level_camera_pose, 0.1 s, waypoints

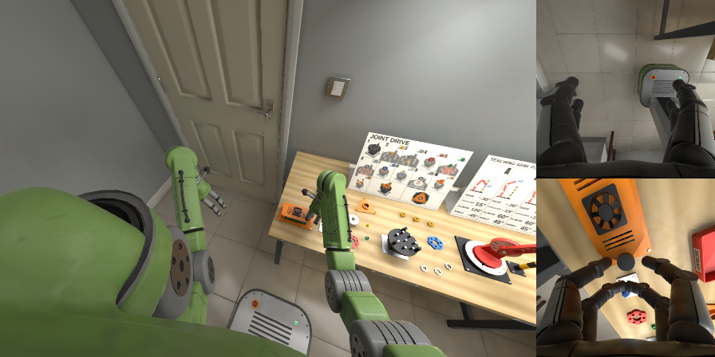R 210 731 359, -1 100 0, 62 0 79, 41, tips 19 -26 147, 18 31 147, -18 5 139, -18 -6 140. L -254 627 364, 0 100 0, 94 0 -35, 126, tips 18 74 147, 18 -74 147, -18 -74 147, -18 74 147. Base. Camera 792, 0 79 62, 100 0 0
R552683340499600500562500579041t500500500i500500500m500500500r500500500 L436657341500600500594500465126t500500500i500500500m500500500r500500500 B500500500

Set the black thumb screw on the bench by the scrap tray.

R552683340499600500562500579006t500525497i500484500m500485491r500515491
